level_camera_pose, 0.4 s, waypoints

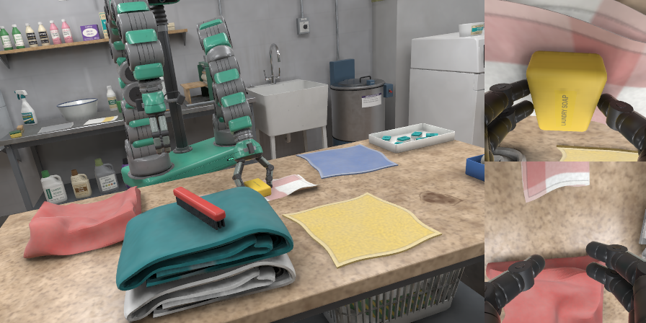R -253 262 968, 0 100 -2, 26 -2 -97, 40, tips 0 -29 145, 12 28 147, -12 28 147. L -7 451 1046, 16 91 -39, 93 0 38, 62, tips 0 40 145, 12 -39 146, -12 -39 147. Camera 474, -4 33 94, 99 12 0
R437566492500600498526498403040t500500500i500500500m500500500 L498613512516591461593500538062t500500500i500500500m500500500

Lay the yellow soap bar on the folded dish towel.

R437566492500600498526498403041i500501500m500500501 L498607512517591461592500539078t500509500i500492500m500492500
